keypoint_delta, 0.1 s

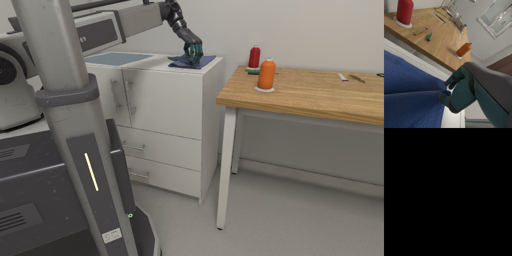R 6 176 955, -1 100 -1, 86 1 -51, 22, tips 15 31 121, 20 68 123, 4 67 122, -13 64 119, -28 64 108. Camera 1013, 0 49 87, 100 1 0

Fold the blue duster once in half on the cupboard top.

R500495500490499506512500493t500493501i501505500m500505501r500508500l500509500
